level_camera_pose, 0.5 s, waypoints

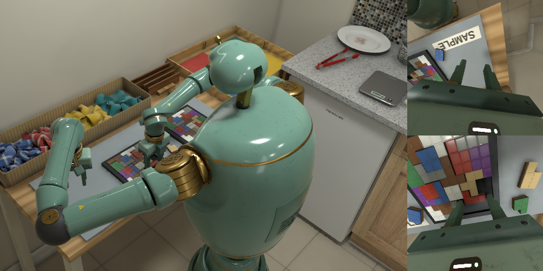R -81 1176 1150, 0 100 0, 68 0 74, 53. L -304 1054 924, 0 100 0, -96 0 -26, 41. Base. Camera 1215, 6 67 74, 100 -9 0
R480794538500600500568500574053 L424763481500600500404500474041 B500500500

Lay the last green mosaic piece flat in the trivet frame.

R480791538500600500569500573053
